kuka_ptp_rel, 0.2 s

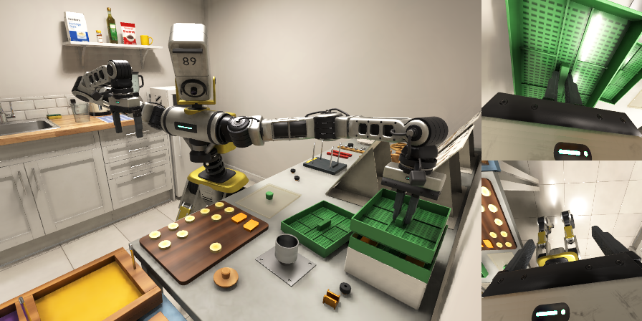R joints 121 38 -78 119 -52 103 -91, 281 -111 262, 0 0 -100, 0 -100 0, 110. L joints 59 107 -55 51 -86 100 -63, 150 749 147, 0 -1 -100, -19 -98 1, 14. Torso joints 357. Base. Camera 809 716 486, -78 -51 -35, -55 83 0

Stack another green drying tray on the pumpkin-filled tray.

L: PTP_REL {A1 -0.34, A2 -0.57, A3 0.43, A4 -1.03, A5 -0.35, A6 -0.05, A7 -0.52}
L: GRIP(0.4)
